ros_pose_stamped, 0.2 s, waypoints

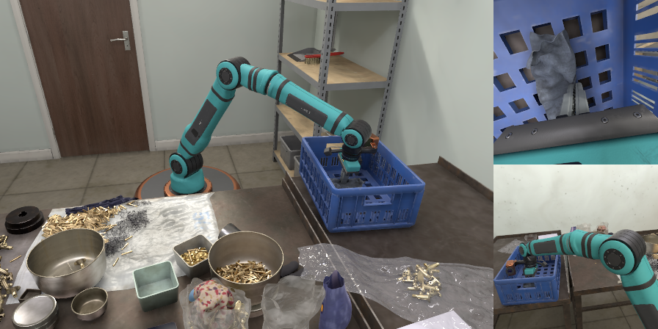R 624 594 791, -23 2 -97, -97 9 23, 3. Camera 1737 -24 1511, -86 18 -47, 20 98 1
pose: {position: {x: 0.6237, y: 0.5943, z: 0.7908}, orientation: {x: 0.668, y: -0.736, z: -0.085, w: 0.076}}
gripper: {position: 0.0025}

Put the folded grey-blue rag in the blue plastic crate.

pose: {position: {x: 0.6236, y: 0.5946, z: 0.7903}, orientation: {x: 0.668, y: -0.736, z: -0.084, w: 0.076}}
gripper: {position: 0.0235}
